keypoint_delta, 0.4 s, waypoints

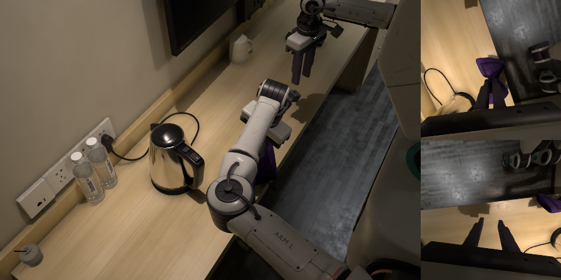R 242 791 951, 0 100 0, -74 0 -67, 42. L 89 851 698, -9 98 15, 71 17 -69, 9. Camera 1739, -4 75 66, 100 5 0

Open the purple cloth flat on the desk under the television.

R500500500 L466583534482485567490475557
